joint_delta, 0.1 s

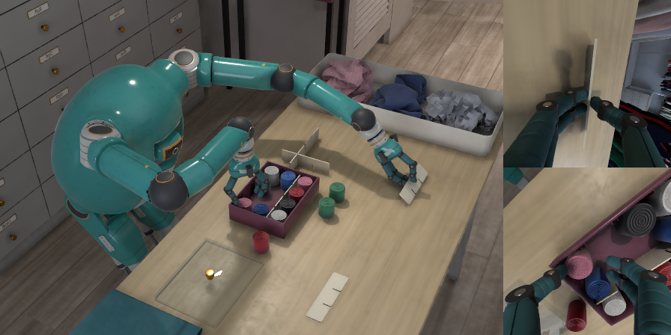R joints 115 55 -73 116 96 -87 36, 438 -61 73, 4 4 -100, 64 77 5, 55, tips 0 -37 145, 12 36 147, -12 36 147. L joints 105 46 -78 45 -104 40 25, 843 241 31, 70 -6 -71, 71 -7 70, 1, tips 0 12 145, 12 -5 147, -12 -6 147. Torso joints 381. Base. Camera 1045 -1312 1262, -34 71 -62, 91 41 -2

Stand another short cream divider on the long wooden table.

R496493497495492503500501t500499500i500501500m500500500 L499505498510496500508505t500503500i500496500m500496500 B500500500
